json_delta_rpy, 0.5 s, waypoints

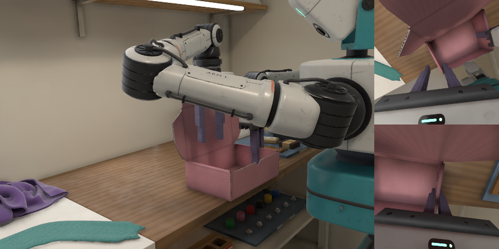R 389 -119 34, -1 -1 -100, -3 -100 1, 9. L 387 120 167, 0 0 -100, -35 -93 0, 43. Base. Camera -168 806 380, 67 -72 -20, -74 -67 -4

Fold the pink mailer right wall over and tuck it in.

{"right": {"position": {"x": 22.1, "y": 0.2, "z": -0.3}, "rotation": {"roll": -0.3, "pitch": 0.0, "yaw": -0.3}, "grip": 0.06}, "left": {"position": {"x": 31.9, "y": 35.2, "z": 37.0}, "rotation": {"roll": 0.3, "pitch": 0.3, "yaw": -18.1}, "grip": 0.31}, "base": {"forward": 0.1, "left": 0.0, "turn_left": 0.0}}
